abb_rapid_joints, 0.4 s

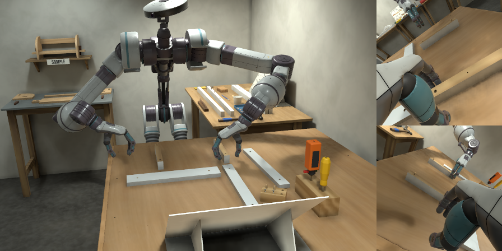R joints 45 47 -14 107 93 -88 -60, 590 -269 874, 0 14 -99, 1 99 14, 50, tips 22 22 153, 30 93 155, 6 93 154. L joints 96 61 -90 103 110 -53 -61, 630 225 829, 0 0 -100, 0 100 0, 66, tips 22 -15 153, 30 -101 155, 6 -102 155. Torso joints 453. Base. Camera 2153 -198 1496, -94 15 -31, 16 99 -3
T_ROB_R: MoveAbsJ [44.8,46.7,-13.8,106.9,93.0,-88.3,-60.0], vmax, fine, tool0;
T_ROB_R: g_MoveTo 50.3;
T_ROB_R: Set_thumb [21.8,22.4,152.8];
T_ROB_R: Set_index [29.7,93.2,154.5];
T_ROB_R: Set_middle [5.8,93.0,154.2];
T_ROB_L: MoveAbsJ [96.4,60.5,-89.8,102.7,109.7,-53.3,-60.9], vmax, fine, tool0;
T_ROB_L: g_MoveTo 66.0;
T_ROB_L: Set_thumb [21.7,-15.0,153.1];
T_ROB_L: Set_index [29.5,-100.6,154.8];
T_ROB_L: Set_middle [6.1,-102.1,154.5];
Set_torso [453.2];
Set_base [0.0,0.0,0.0];

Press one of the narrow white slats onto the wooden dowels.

T_ROB_R: g_MoveTo 50.0;
T_ROB_R: Set_thumb [21.9,22.4,152.8];
T_ROB_R: Set_index [29.6,92.5,154.5];
T_ROB_R: Set_middle [5.8,92.8,154.4];
T_ROB_L: MoveAbsJ [95.8,60.7,-89.7,102.5,109.6,-53.0,-61.5], vmax, fine, tool0;
T_ROB_L: g_MoveTo 55.3;
T_ROB_L: Set_thumb [21.7,-17.6,153.1];
T_ROB_L: Set_index [29.5,-98.5,154.8];
T_ROB_L: Set_middle [6.2,-98.6,154.6];
Set_base [-0.1,-0.2,0.0];
